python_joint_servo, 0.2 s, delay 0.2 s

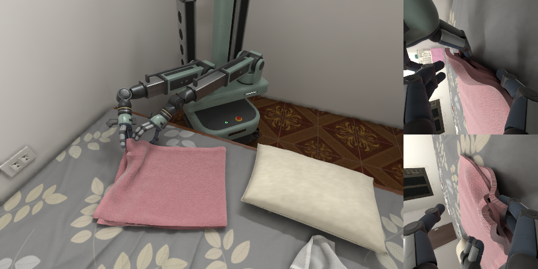R joints 70 97 82 55 -65 114, 433 -686 103, 86 -20 -47, -46 11 -88, 95, tips 0 -56 145, 12 55 147, -12 56 146. L joints -67 92 216 -3 -27 3, 395 -615 71, 38 -82 -42, -17 38 -91, 94, tips 0 56 145, 12 -55 147, -12 -55 147. Torso joints 83. Camera 1068 -612 775, -63 28 -73, 39 92 1
right.servo_j([1.216, 1.693, 0.082, 0.955, -1.132, 1.984])
right.gripper.move(0.095)
right.move_thumb(0.000, -0.056, 0.145)
right.move_index(0.012, 0.055, 0.147)
right.move_middle(-0.012, 0.056, 0.146)
left.servo_j([-1.162, 1.598, 0.216, -0.052, -0.463, 0.054])
left.gripper.move(0.094)
left.move_thumb(0.000, 0.056, 0.145)
left.move_index(0.012, -0.055, 0.147)
left.move_middle(-0.012, -0.055, 0.147)
torso.move(0.083)

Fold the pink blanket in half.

right.move_thumb(0.000, -0.057, 0.145)
right.move_index(0.012, 0.056, 0.147)
right.move_middle(-0.012, 0.055, 0.146)
left.servo_j([-1.159, 1.591, 0.238, -0.046, -0.432, 0.051])
left.move_thumb(0.000, 0.056, 0.146)
